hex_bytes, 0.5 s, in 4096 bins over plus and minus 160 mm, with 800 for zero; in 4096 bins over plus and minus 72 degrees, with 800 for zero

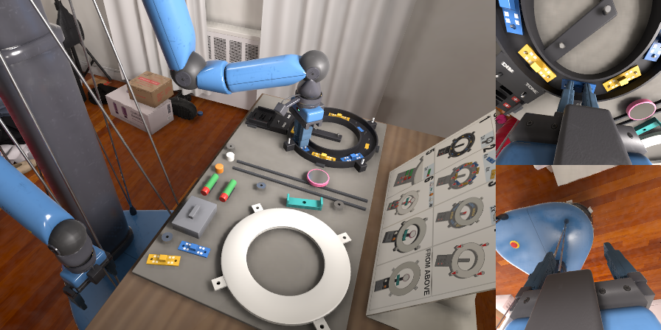R -370 839 416, 0 100 0, -47 0 -88, 94. L 167 598 745, 0 100 0, 38 0 -93, 20. Base. Camera 1393, 2 69 73, 100 -3 0

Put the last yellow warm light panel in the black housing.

8008008008008008000006328F062F7FF801953C21800800800
